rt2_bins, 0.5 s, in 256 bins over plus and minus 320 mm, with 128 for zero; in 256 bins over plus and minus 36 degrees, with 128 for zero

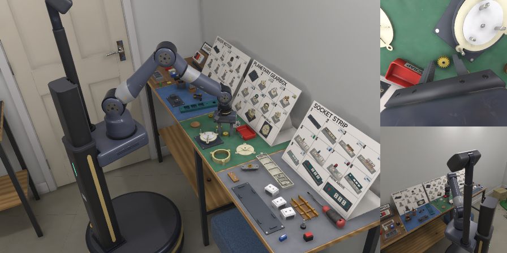R 456 -360 17, 0 1 -100, -60 80 0, 46. Base. Camera -596 -1481 1088, 50 67 -55, 77 -64 -8

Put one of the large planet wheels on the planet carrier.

0 128 128 127 128 128 128 241 128 128 128
